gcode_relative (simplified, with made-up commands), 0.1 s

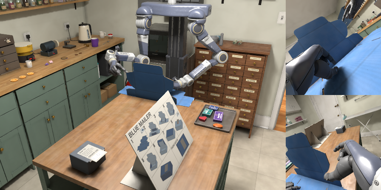R 480 -158 1055, 4 88 -48, 99 4 16, 53, tips 14 0 124, 15 93 126, 6 43 75, -10 40 66, -21 39 60. L 372 89 902, 67 -33 -66, -58 33 -75, 0, tips 15 -36 123, 16 -60 126, 6 -44 74, -10 -40 66, -22 -39 60. Base. Camera 1812 741 1685, -78 -44 -45, -48 88 -2

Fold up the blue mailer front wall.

T1 G91 G1 X-3.0 Y2.6 Z-4.9 A-1.8 B0.4 C0.5 S53.2
T2 G91 G1 X-3.8 Y-0.8 Z11.3 A-0.6 B0.2 C-0.1 S35.0
